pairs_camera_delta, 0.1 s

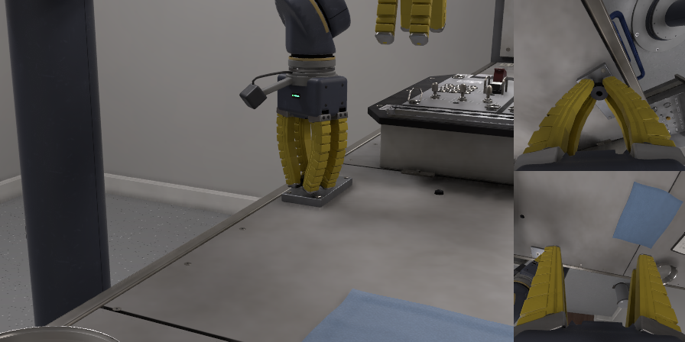R 152 -131 727, 0 96 27, -33 25 -91, 110. L 75 20 1043, 1 97 24, -59 -19 78, 11. Camera 1103, 0 -96 -27

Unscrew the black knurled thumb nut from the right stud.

R: position x=+0 y=+0 z=+0 | L: position x=+0 y=+0 z=+0 rotation rx=-0.1 ry=-10.8 rz=-2.5 grip=-10
